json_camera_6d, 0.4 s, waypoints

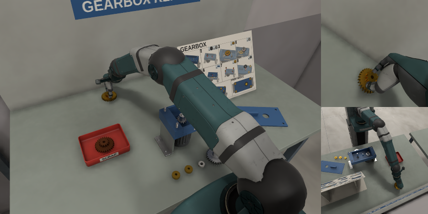R -252 -69 1040, -15 76 64, -41 -64 66, 18, tips 15 24 124, 16 69 125, 7 45 63. Base. Camera 699, 3 -73 -69
{"arm": {"position": [-0.252, -0.069, 1.040], "rotation": [-0.901, 0.158, -0.404, -0.406, -0.636, 0.657], "gripper": 0.018, "thumb": [0.015, 0.024, 0.124], "index": [0.016, 0.069, 0.125], "middle": [0.007, 0.045, 0.063]}, "base": [0.000, 0.000, 0.000]}

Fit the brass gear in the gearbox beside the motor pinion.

{"arm": {"position": [-0.248, -0.080, 1.028], "rotation": [-0.903, 0.160, -0.400, -0.403, -0.641, 0.653], "gripper": 0.002, "thumb": [0.018, 0.047, 0.118], "index": [0.019, 0.047, 0.119], "middle": [0.007, 0.045, 0.063]}, "base": [0.000, 0.000, 0.000]}
